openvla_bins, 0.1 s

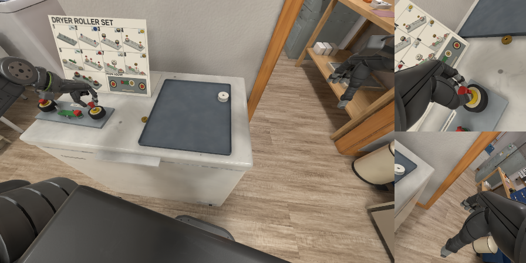R 337 -98 353, 0 59 80, 30 -77 57, 81, tips 13 -10 103, 18 89 104, 3 89 105, -11 90 102, -24 88 86. L -403 -106 558, 0 59 81, -55 67 -50, 12, tips 15 -24 104, 20 -49 105, 3 -49 105, -9 -36 47, -18 -35 43. Base. Camera 1319, 0 -59 -81

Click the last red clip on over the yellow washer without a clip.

128 128 128 128 128 128 255 128 128 128 128 128 128 128 128 128 128 128 128 128 128 128 128 128 128 128 129 129 0 128 128 128 128 128 128 128 128 128 128 128 128 128 128 128 128 128 128
